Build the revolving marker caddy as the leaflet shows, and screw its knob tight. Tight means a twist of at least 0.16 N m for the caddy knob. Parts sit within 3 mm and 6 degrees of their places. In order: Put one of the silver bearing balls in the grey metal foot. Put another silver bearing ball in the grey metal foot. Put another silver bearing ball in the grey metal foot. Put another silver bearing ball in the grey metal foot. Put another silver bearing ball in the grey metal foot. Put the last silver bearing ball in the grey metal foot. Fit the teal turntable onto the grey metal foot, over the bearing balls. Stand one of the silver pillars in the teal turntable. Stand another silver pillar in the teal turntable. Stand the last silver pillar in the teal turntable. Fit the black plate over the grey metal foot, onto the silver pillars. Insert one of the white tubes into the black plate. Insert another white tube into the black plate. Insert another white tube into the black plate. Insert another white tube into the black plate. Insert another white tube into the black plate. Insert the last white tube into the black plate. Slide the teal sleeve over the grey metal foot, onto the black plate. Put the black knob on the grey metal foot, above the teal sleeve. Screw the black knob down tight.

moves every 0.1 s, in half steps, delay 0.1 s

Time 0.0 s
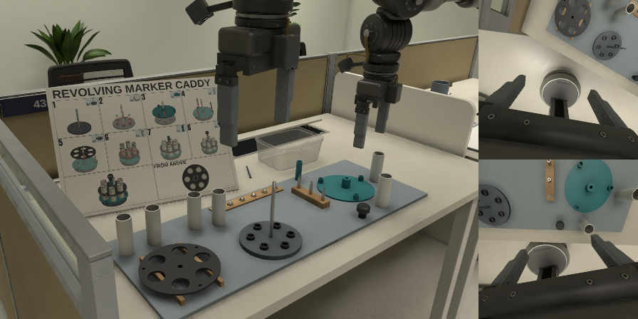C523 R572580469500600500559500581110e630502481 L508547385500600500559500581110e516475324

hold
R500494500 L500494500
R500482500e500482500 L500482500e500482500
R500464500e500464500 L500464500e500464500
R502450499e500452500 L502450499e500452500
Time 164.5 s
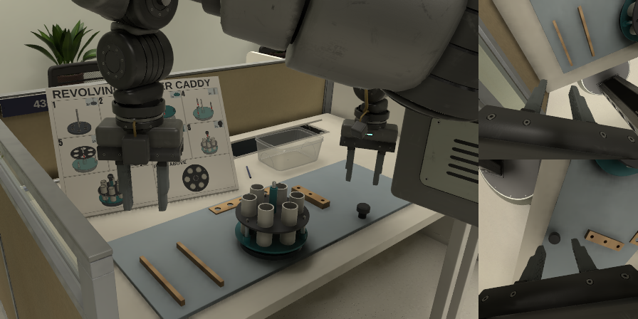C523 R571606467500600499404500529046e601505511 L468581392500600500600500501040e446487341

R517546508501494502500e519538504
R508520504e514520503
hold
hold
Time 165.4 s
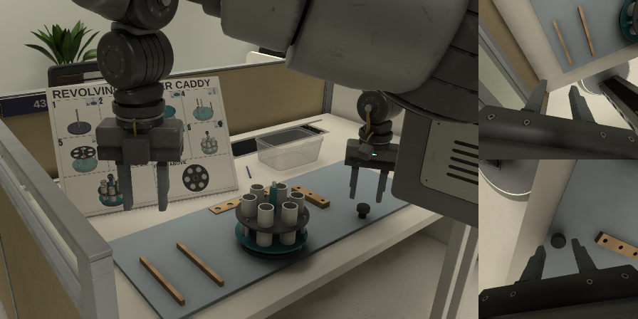C523 R574617469499600500403500525046e605517511 L468581392500600500600500501040e446487341

R500532500
R500524500
R500514500500498500500
R500504500
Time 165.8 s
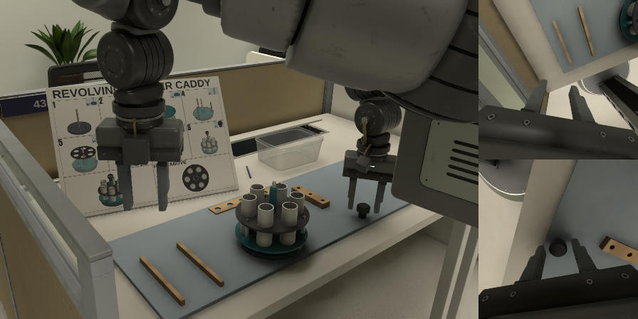C523 R574623469500600500403500525046e605521511 L468581392500600500600500501040e446487341

hold
R500500500500500500478
R500500500
hold
hold
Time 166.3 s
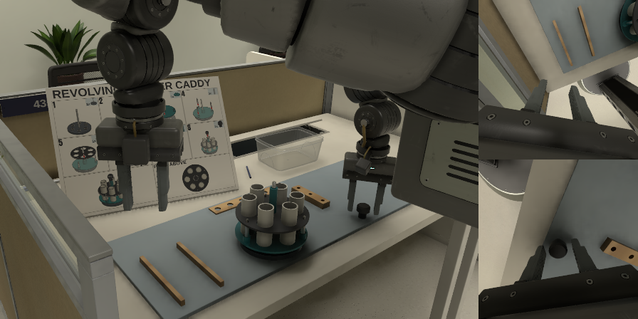C523 R574623469500600500403500525039e605521511 L468581392500600500600500501040e446487341

hold
hold
R500496500
R499482498500500500493
R496462498500498500504
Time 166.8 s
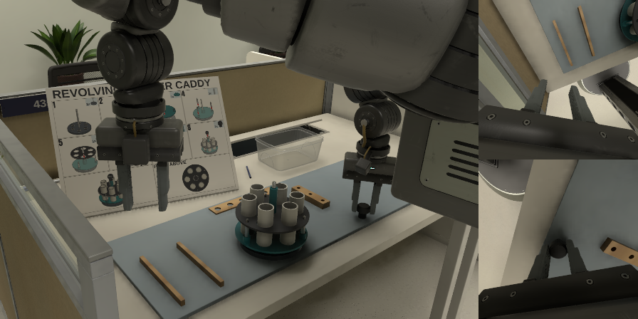C523 R574623469500600500403500525028e605521511 L468581392500600500600500501040e446487341

R483434492500494500500
R471410485502488499500e462426496
R461396480502482499500e451408487 Le500498500
R457396478499480498500e455406482
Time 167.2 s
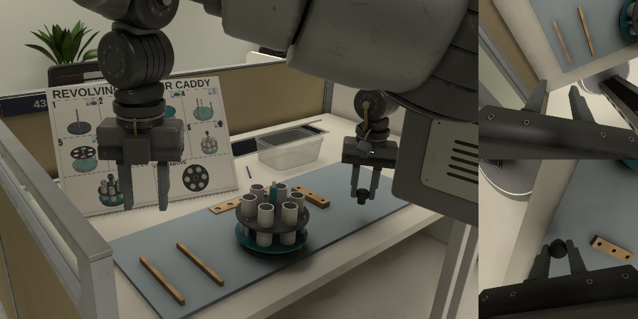C523 R571611467499600500402499520028e601512511 L469581392500600500600500501040e446487341

R446404473499476498500
R435416466499470498500
R423444462500464500500
R416470460500462500500
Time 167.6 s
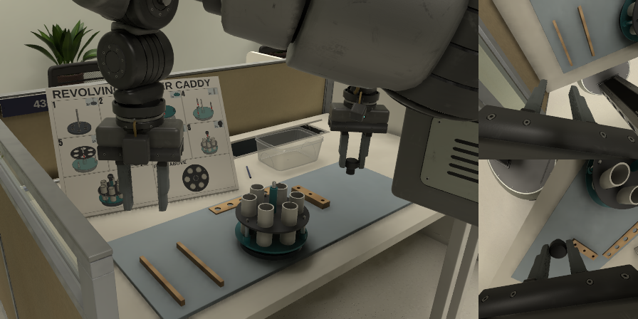C523 R558589461500600500400500500028e587492504 L469581392500600500600500501040e446487341

R412488457500460500500
R412496457500460500500e424492450
R415500458498460501500e430494448
R415500458499460503500
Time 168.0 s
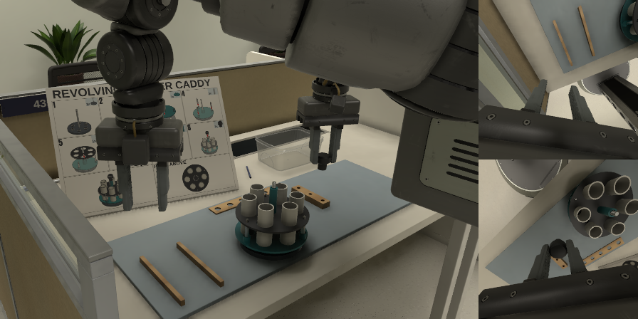C523 R543587453501600500403501475028e575491496 L468581392500600500600500501040e446487341

R415498458499460503500
R418500458501462502500
R436500468500470500500
R457500478500480500500
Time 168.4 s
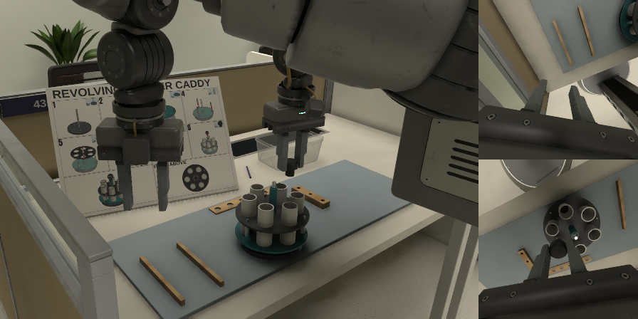C523 R524587444500600500415500447028e559491482 L468581392500600500600500501040e446487341

R480498492
hold
hold
R502500499
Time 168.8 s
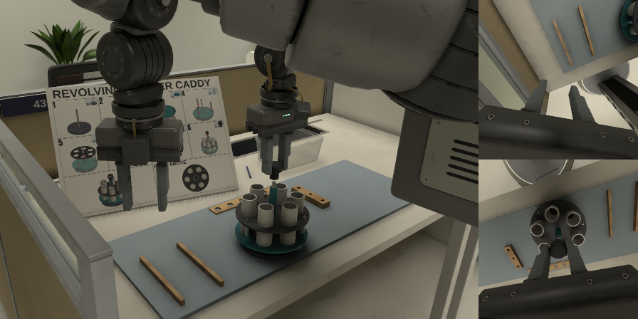C523 R520587442500600500419500442028e558491481 L468581392500600500600500501040e446487341

hold
R501502497491500494500
R503504498483500489500
R502508499487500492500
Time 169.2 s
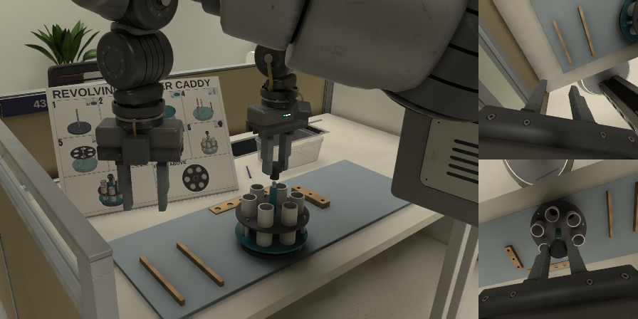C523 R520587441502600498419500442028e558491481 L468581392500600500600500501040e446487341

R502510499493500497500
R502512499
R500510500
R500512500
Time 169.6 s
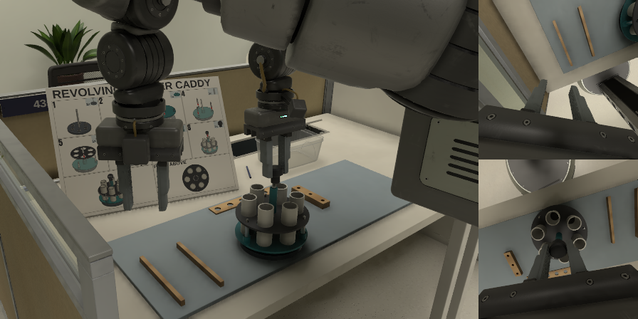C523 R520589441505600492419500442028e559494483 L468581392500600500600500501040e446487341

R500516500
R498500501
R499500503
hold
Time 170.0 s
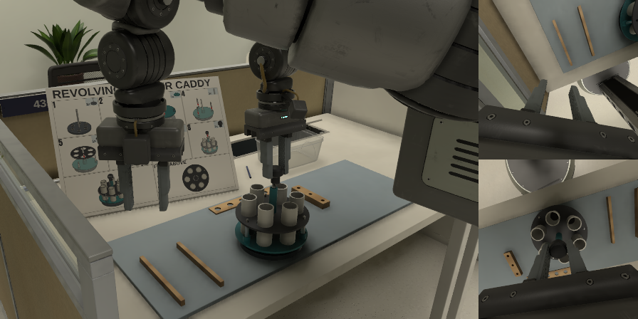C523 R520589441505600492419500442028e559494482 L469581392500600500600500501040e446487341

R502500499
hold
hold
hold
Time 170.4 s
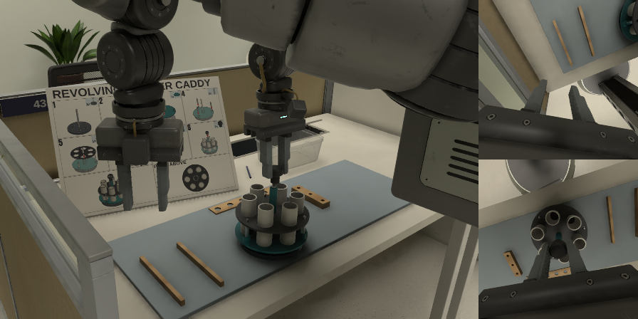C523 R520589441505600492419500442028e559494483 L468581392500600500600500501040e446487341

R500504500
R503508501
R503512501
R503514501
R503518501
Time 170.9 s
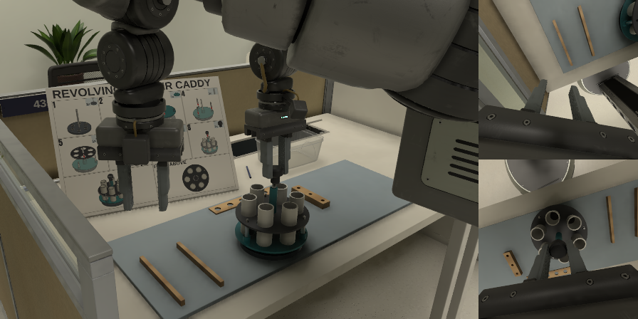C523 R520589441505600492419499442028e559494483 L469581392500600500600500501040e446487341

hold
R499500503
hold
hold
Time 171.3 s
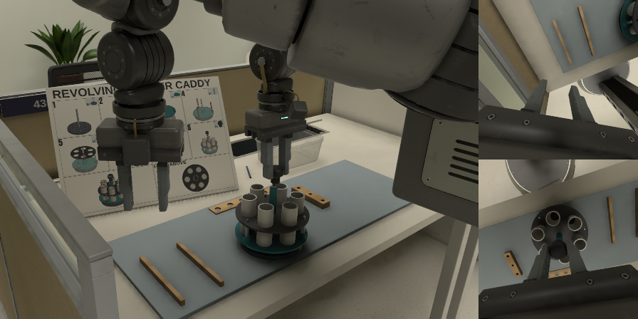C523 R520589441505600492419500442028e559494483 L468581392500600500600500501040e446487341

R502500499
hold
hold
hold
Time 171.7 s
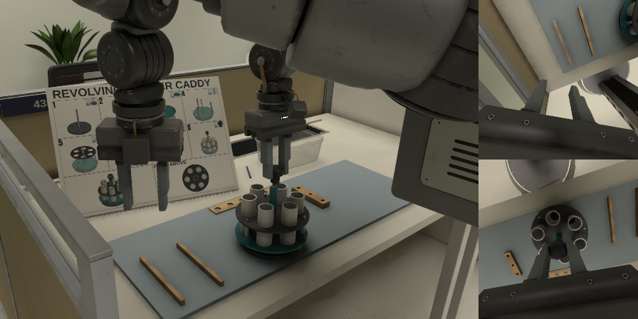C523 R520589441505600492419500442028e559494483 L468581392500600500600500501040e446487341

R500502500
R502504499
R502506499
hold
